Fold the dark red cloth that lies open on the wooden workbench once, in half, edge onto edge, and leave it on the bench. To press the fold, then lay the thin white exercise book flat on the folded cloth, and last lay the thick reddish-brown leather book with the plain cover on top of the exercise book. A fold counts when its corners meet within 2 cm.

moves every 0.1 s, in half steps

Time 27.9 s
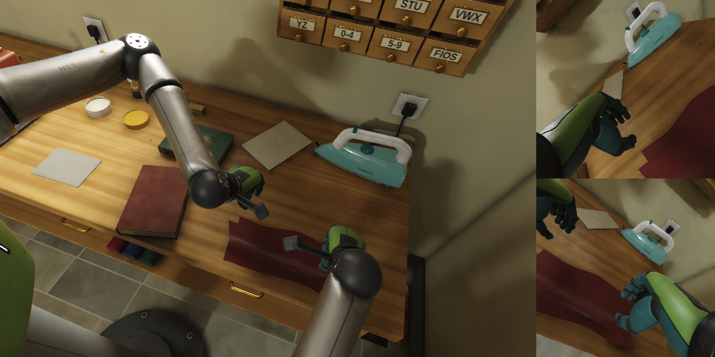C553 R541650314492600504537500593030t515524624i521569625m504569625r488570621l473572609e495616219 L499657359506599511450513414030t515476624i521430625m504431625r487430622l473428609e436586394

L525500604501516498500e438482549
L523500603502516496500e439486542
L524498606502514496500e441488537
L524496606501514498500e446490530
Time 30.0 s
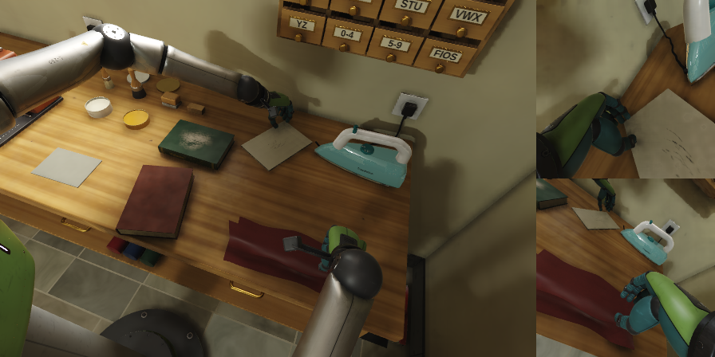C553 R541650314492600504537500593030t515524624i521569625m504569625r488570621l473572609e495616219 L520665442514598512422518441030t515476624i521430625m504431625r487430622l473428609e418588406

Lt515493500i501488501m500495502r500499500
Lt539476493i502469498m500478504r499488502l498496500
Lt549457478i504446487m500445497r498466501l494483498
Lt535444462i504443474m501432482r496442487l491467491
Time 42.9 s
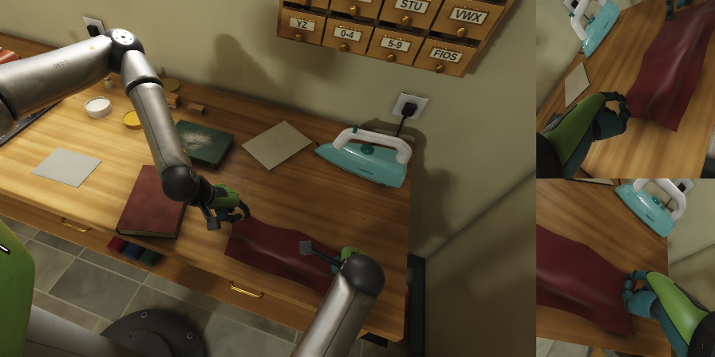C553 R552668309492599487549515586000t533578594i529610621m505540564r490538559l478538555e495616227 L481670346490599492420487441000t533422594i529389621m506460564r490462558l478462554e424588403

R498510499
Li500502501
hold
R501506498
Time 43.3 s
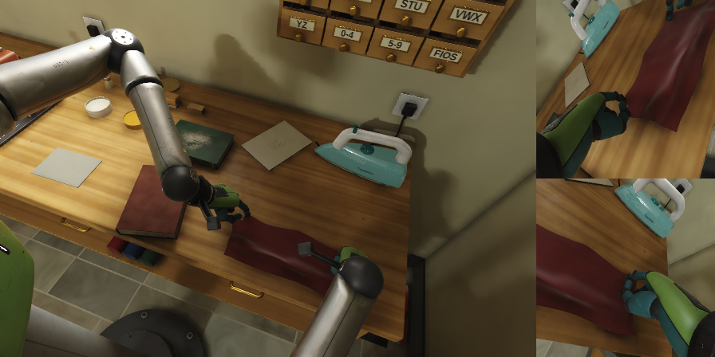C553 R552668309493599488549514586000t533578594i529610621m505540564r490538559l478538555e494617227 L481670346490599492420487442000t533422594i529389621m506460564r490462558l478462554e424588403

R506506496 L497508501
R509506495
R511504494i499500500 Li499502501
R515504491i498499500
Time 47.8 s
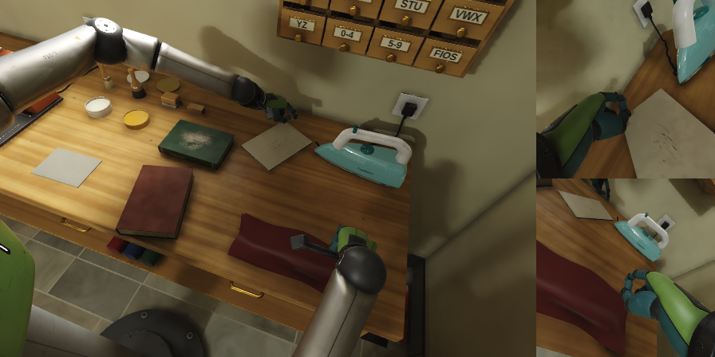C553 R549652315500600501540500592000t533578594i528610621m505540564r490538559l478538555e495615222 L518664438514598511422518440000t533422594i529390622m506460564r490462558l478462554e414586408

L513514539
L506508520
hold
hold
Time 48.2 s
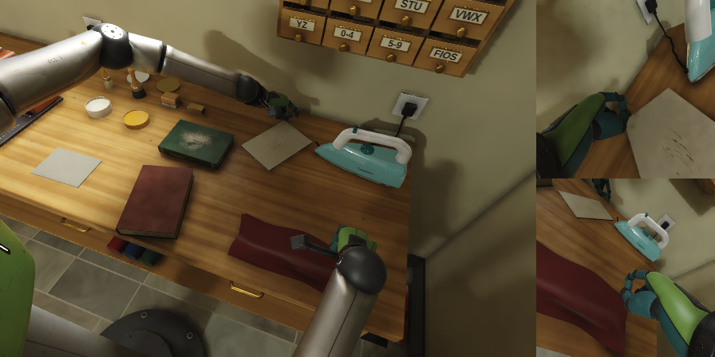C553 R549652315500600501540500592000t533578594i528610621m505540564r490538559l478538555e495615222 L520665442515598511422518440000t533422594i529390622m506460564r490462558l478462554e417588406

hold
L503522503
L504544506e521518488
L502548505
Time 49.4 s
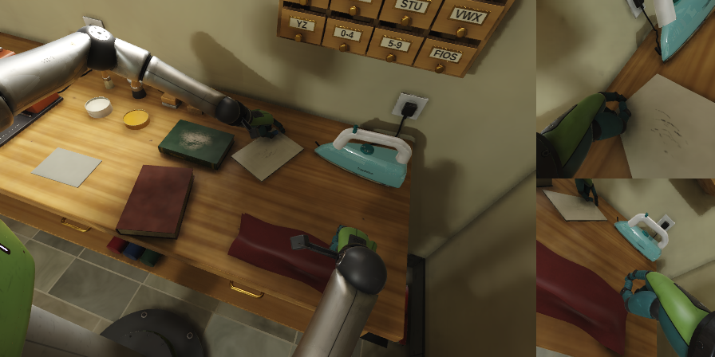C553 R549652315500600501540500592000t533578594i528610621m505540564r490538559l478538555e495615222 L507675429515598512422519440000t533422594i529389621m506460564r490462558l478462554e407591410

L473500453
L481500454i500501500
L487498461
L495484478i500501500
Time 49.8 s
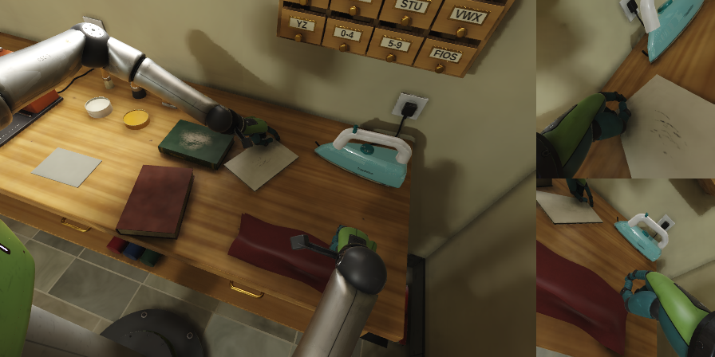C553 R549652315500600501540500592000t533578594i528610621m505540564r490538559l478538555e495615222 L503674420515598511422519440000t533422594i529389621m506460564r490462558l478462554e403590411

L498470495i500501500
L484464506
L466466511
L447482511500498500500
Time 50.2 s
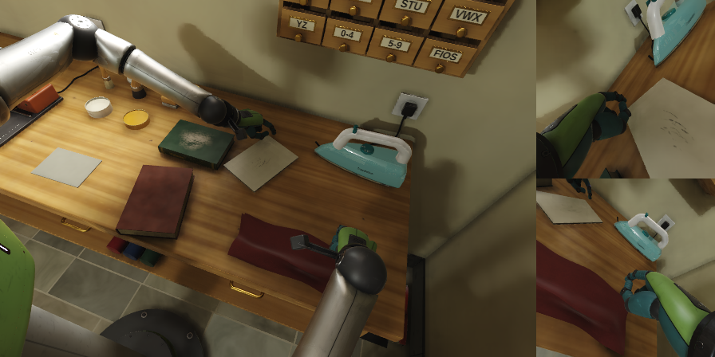C553 R549652315500600501540500592000t533578594i528610621m505540564r490538559l478538555e495615222 L498667421515598511422519440000t533422594i529390621m506460564r490462558l478462554e398587413

L438498511
L446506508
L461506504
L481504502
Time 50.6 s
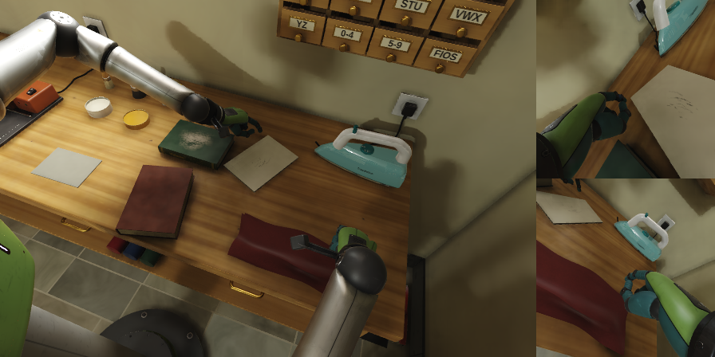C553 R549652315500600501540500592000t533578594i528610621m505540564r490538559l478538555e495615222 L488668422515598512423519440000t533422594i529390621m506460564r490462558l478462554e387587415

hold
hold
hold
L506514511500498500500e513498500
L510528522
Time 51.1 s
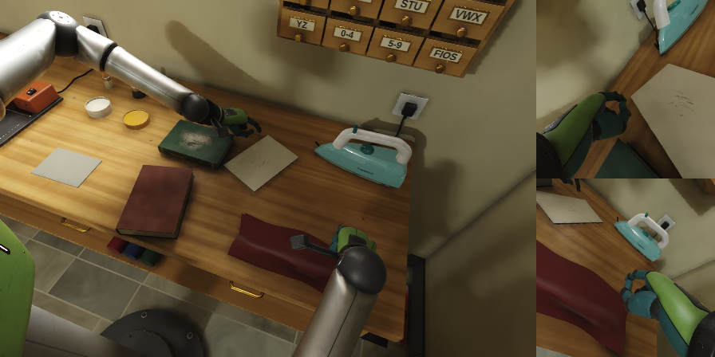C553 R549652315500600501540500592000t533578594i528610621m505540564r490538559l478538555e495615222 L488669424515598512423519439000t533422594i529390621m506460564r490462558l478462554e387587415

L511532514
L512528497
L528516482
L545506474
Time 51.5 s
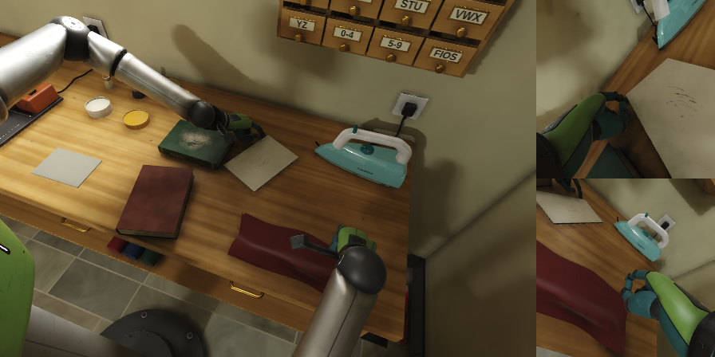C553 R549652315500600501540500592000t533578594i528610621m505540564r490538559l478538555e495615222 L492674424514598512423519439000t533422594i528390621m506460564r490462558l478462554e393589414

L553502471
L551500471
L549500470
L549500470e551502484
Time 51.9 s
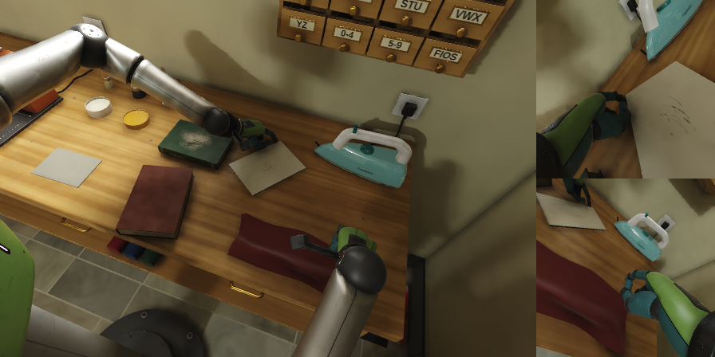C553 R549652315500600501540500592000t533578594i528610621m505540564r490538559l478538555e495615222 L503675418514598512423519439000t533422594i528390621m506460564r490462558l478462554e403591411

L548500467e551500484
L546500466500500500500i501500501
L543502465
L543502460i501500500
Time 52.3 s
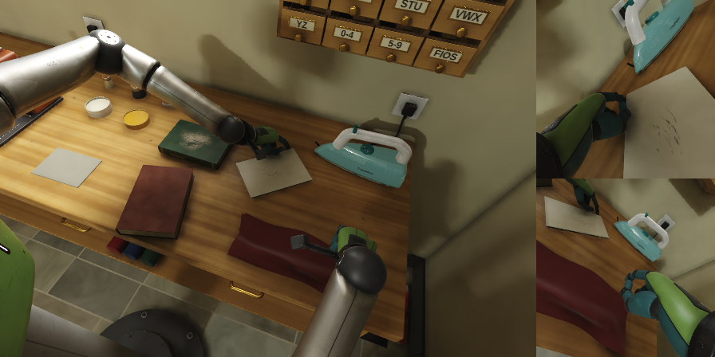C553 R549652315500600501540500592000t533578594i528610621m505540564r490538559l478538555e495615222 L513675410514598511423518439000t533422594i529389622m506460564r490462558l478462554e414592407

L541502459
L540500457
L534500460e539502478
L527500466
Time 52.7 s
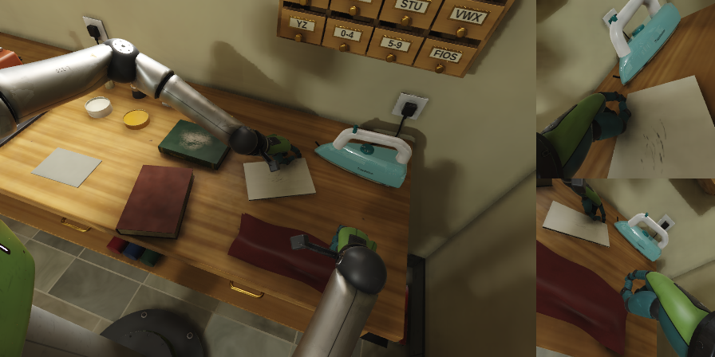C553 R549652315500600501540500592000t533578594i528610621m505540564r490538559l478538555e495615222 L521675401514598512423518439000t533422594i529389621m506460564r490462558l478462554e423594403

L515500481
Li500501500
L500500500
hold
L502500496i500501501
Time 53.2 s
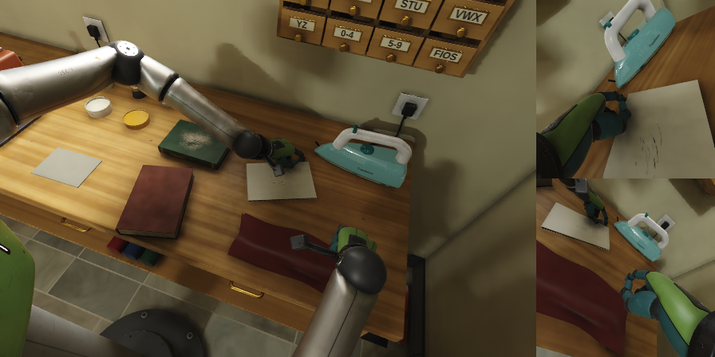C553 R549652315500600501540500592000t533578594i528610621m505540564r490538559l478538555e495615222 L523675399515598512423519439000t533422594i529390621m506460564r490462558l478462554e425594401

L508500484
L514500469
L519500458
L520500456
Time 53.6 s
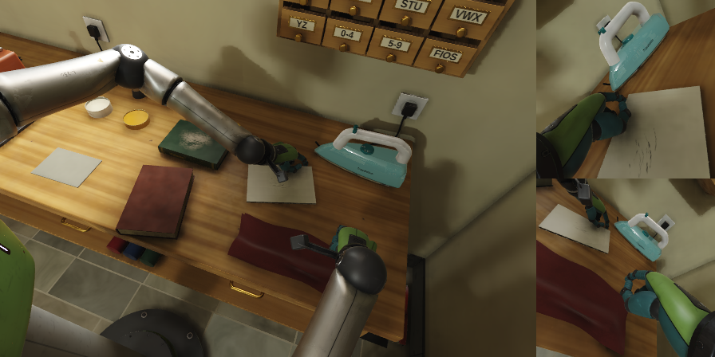C553 R549652315500600501540500592000t533578594i528610621m505540564r490538559l478538555e495615222 L526675393515598512423519439000t533422594i529390622m506460564r490462558l478462554e428595399

L521500455e531502477
L522500453e533500476
L523500455
L523500455
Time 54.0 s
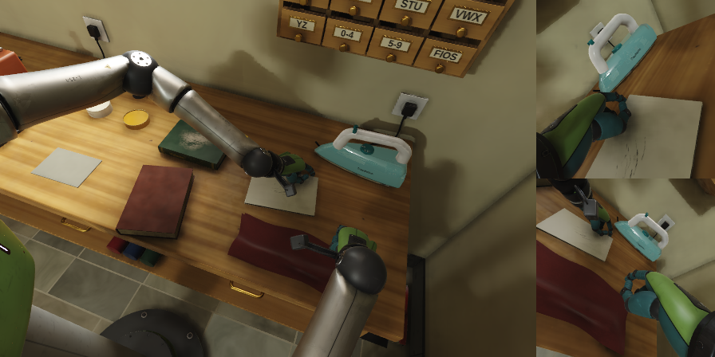C553 R549652315500600501540500592000t533578594i528610621m505540564r490538559l478538555e495615222 L531675383515598512423519439000t533422594i529390622m506460564r490462558l478462554e434596394

L521500459i500500499
R499500502 L518496466
R501504512502500501500 L509480484
R503508521504500500500 L499462497500498500500e498476508
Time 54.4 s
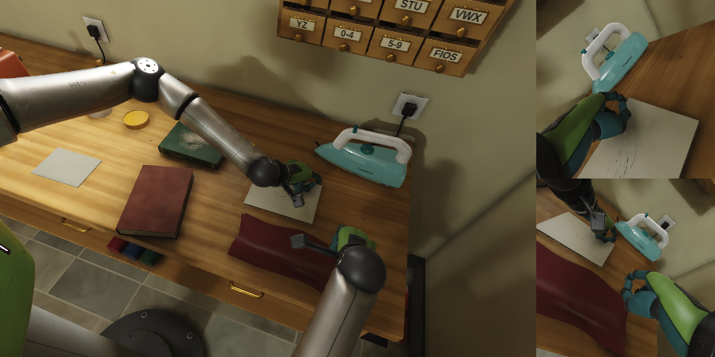C553 R549653316499600501540499592000t533578594i528610621m505540564r490538559l478538555e495615223 L534673376514598512423518439000t533422594i529390621m506460564r490462558l478462554e438596391

R505510533506498501500 L478460501497492501500e487472518
R507512543506498501500 L454468499495486502500i500500501e475478526
R512514552508498502500 L429478496491478500500e465488532
R514518557510496502500 L410486490488472501500e458494534
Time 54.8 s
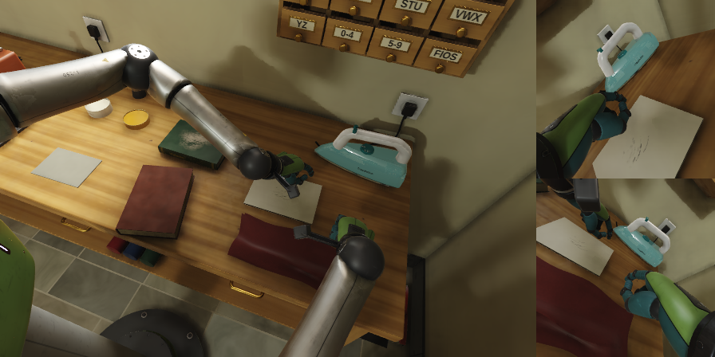C553 R550656325498600506539495592000t533578594i528610621m505540564r490538559l478538555e494616232 L525666375513599509430516430000t533422594i529390621m506460564r490462558l478462554e433592396

R514518557511496501500 L403492486489470504500e460498530
R511520558511498501500 L401496485489470504500e461500528
R507524556511498501500 L401498485488470503500e460502526
R501528551511498501500 L401498485488470503500e461504524
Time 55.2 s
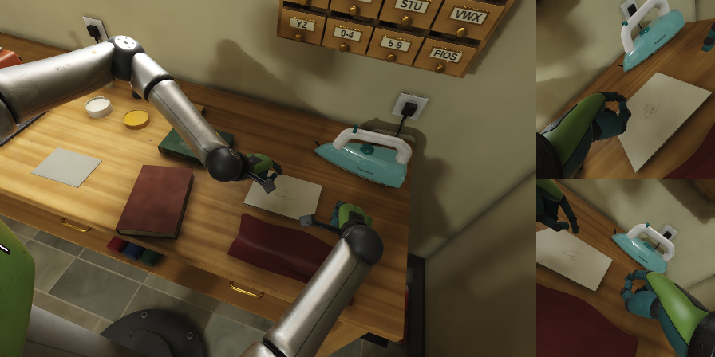C553 R553660337496599514537488592000t533578594i528610621m505540564r490538559l478538555e492614246 L503664372511599503447509415000t533422594i529390622m506460564r490462558l478462554e424592402

R491530538 L409498487489470504500e465504519
R486530526 L421500490489472504500e469504514
R486524516 L444510492492482503500
R490516508 L469520495
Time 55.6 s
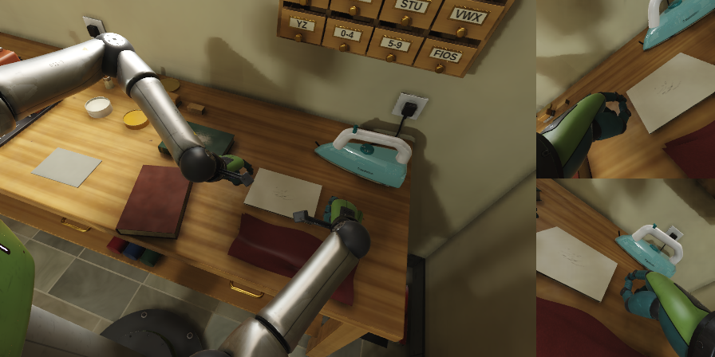C553 R550666344496599517536486592000t533578594i528610621m505540564r490538559l478538555e489615253 L487664369509600498464502407000t533422594i529390622m506460564r490462558l478462554e417593406

R494510504 L486516496499498502500
R497504501
hold
hold
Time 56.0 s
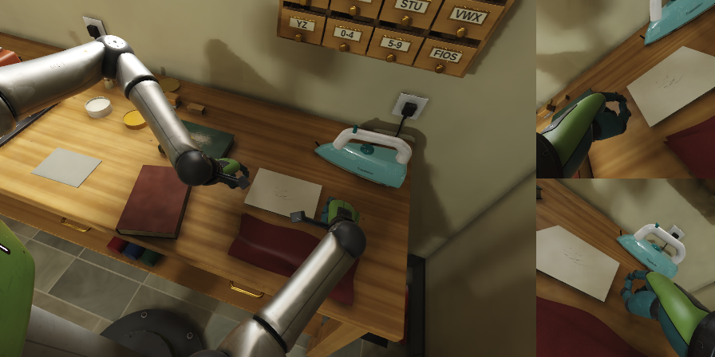C553 R550667344497599517536486592000t533578594i528610621m505540564r490538559l478538555e488616253 L485666369509600498465501406000t533422594i529390622m506460564r490462558l478462554e417594406

R498514504500496500500 L502514496500498500500
R498526508500494500500e495488524 L503526493500494500500
R495530511500494500500e495484524 L506530492500494500500
R495526506500496500500e495490520 L507524490500496500500
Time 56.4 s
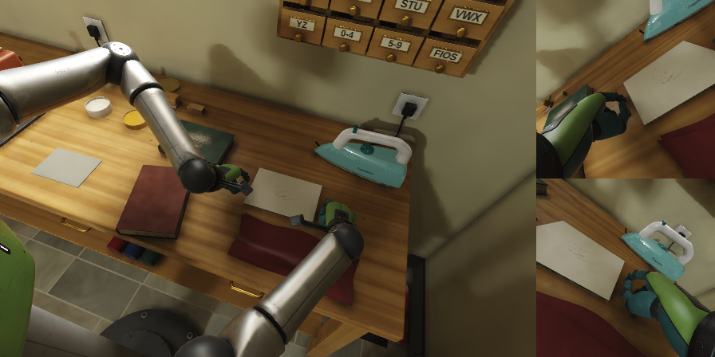C553 R549673346496599516533486593000t533578594i528610621m505540564r490538559l478538555e488614257 L486672367509600498468501405000t533422594i529390622m506460564r490462558l478462554e419597404

R489514506e498500504 L512514492
R484504506e505506485 L519504493500498500500
R480502504e506508478 L520502494i500500499
R480502506e506506483 L518502495
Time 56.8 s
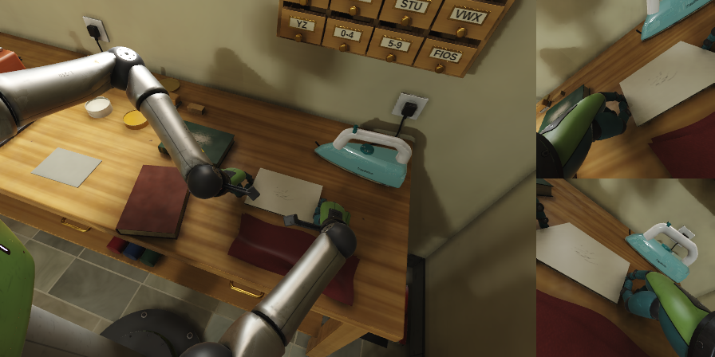C553 R546674347496599517533486593000t533578594i527610621m505540564r490538559l478538555e488615255 L489673366509600499469501405000t533422594i527389621m506460564r490462558l478462554e423598402

Ri501499501 L511502496i501501500
R494500504i503498501 L505500498
R497488503 L503488499i503502501
R497476503 L503476499i504502501
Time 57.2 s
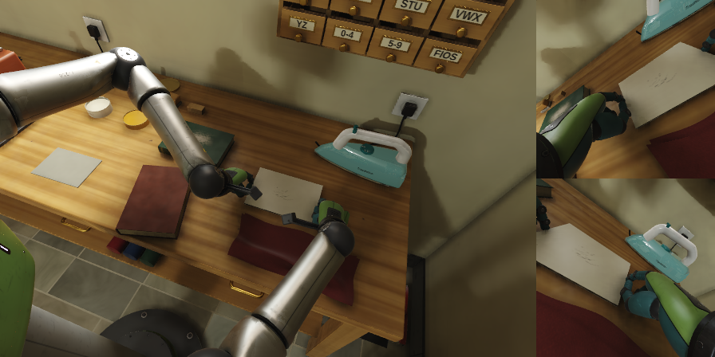C553 R545672347496599517533486593000t533578594i526609622m505540564r490538559l478538555e489615253 L490671366509600499470501405000t533422594i525391621m506460564r490462558l478462554e424598401

R496462498i504500500 L505464494
R495458491i505500500 L503458488i505500500
R496462489i505501500 L505460485
R496468489i506501500 L504468486i506499500e510482498
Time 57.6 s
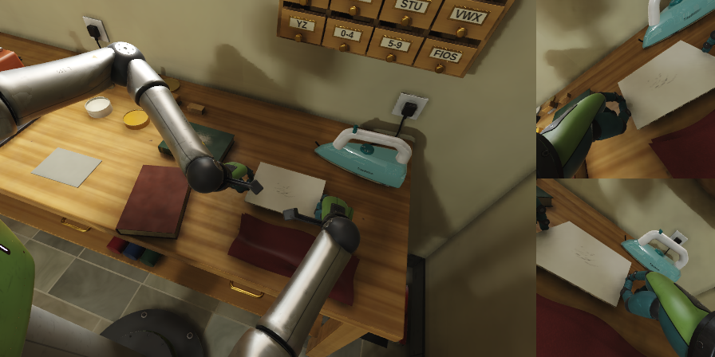C553 R545664345496599516534486593000t533578594i526609622m505540564r490538559l478538555e492613248 L490664364508600498470501405000t533422594i526391622m506460564r490462558l478462554e424595402

R495480496i506501500 L504482491
Ri507501499 Li507499499
Ri507501499 L503496497i507499499
Ri508501499 Li508499499
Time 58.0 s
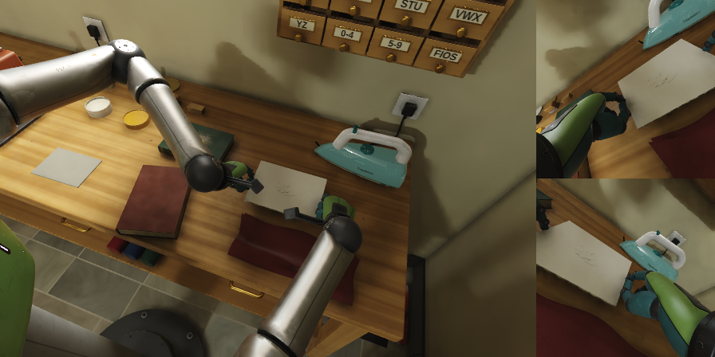C553 R545663344496599516534486593000t533578594i527610622m505540564r490538559l478538555e493612246 L490662363508600498471501404000t533422594i527390621m506460564r490462558l478462554e425594402

Li508500499
hold
Ri508500499 Li508500500
Li508500500
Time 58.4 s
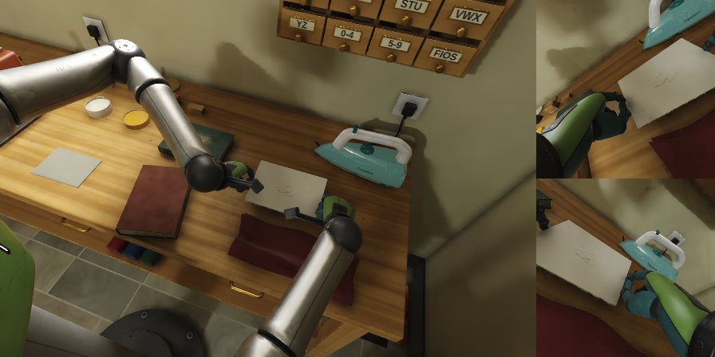C553 R545663344496599516534486593000t533578594i528610621m505540564r490538559l478538555e493612246 L490662363508600498471501404000t533422594i528389621m506460564r490462558l478462554e425594401

Ri508500499
Ri508499499 Li509501500
hold
R492498498 L506498492i509501499
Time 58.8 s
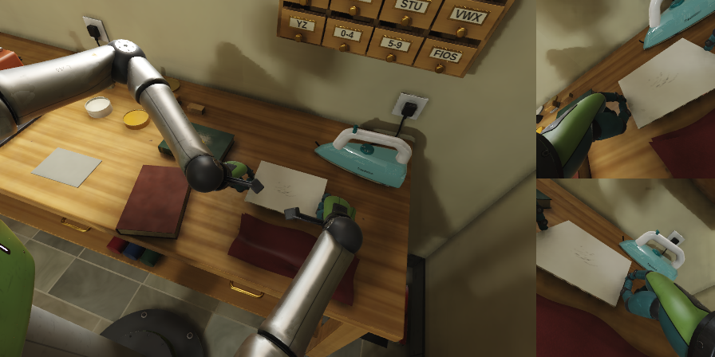C553 R546663344496599516535486593000t533578594i528610621m505540564r490538559l478538555e493612246 L490662363508600498471501404000t533422594i528390622m506460564r490462558l478462554e425594401

R491498476i508498500 L508496473501506498500i509499499
R493496448500498500500 L511494448501508498500i508499499
R494494422500500500500i509498501e516508408 L516494422499510497500
R493492409502500501500i509498500e511506395 L517494406498512499500i508500499
